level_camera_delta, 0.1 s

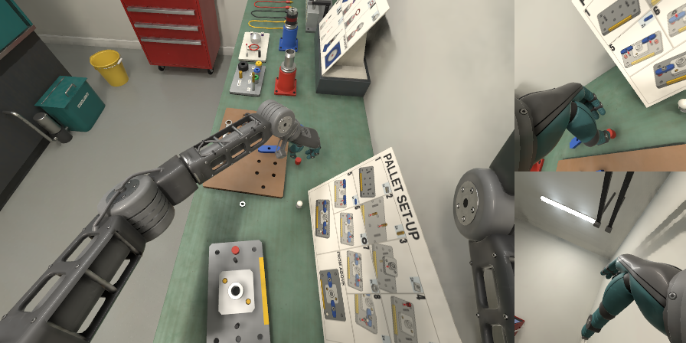R 199 -95 359, -13 37 92, 5 -92 38, 96, tips 15 -12 123, 21 106 124, 4 106 125, -13 107 122. L 145 594 403, -2 99 12, -99 0 -15, 32, tips 15 -23 124, 24 -70 125, 6 -70 125, -10 -40 66. Base. Head 6 60. Camera 1597, 0 87 50, 100 0 0

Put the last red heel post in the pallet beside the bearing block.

R500500500i500500500r500500500 L500501499500500500499t500500500i500500500m500500500r500500499 B532500500
